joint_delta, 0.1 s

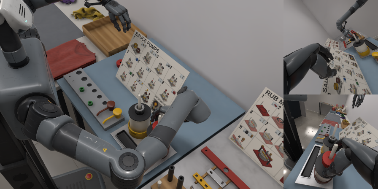R joints 60 66 -59 94 126 -83 -52, 491 -186 1048, -38 -3 -93, -8 100 0, 71, tips 16 3 124, 28 90 125, 6 90 125, -13 40 66. L joints -10 90 23 112 136 -58 -48, 496 315 1204, 18 -32 -93, -46 81 -37, 34, tips 16 -21 124, 26 -72 125, 6 -72 125, -13 -40 66. Torso joints 759. Base. Camera 195 -784 1967, 23 63 -74, 94 -35 0

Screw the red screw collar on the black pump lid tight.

R515462497467491436444501t500500500i500500500m500499500r500501499 L501500499500500500500500t500501500i500499500m500500500r500500500 B500500500
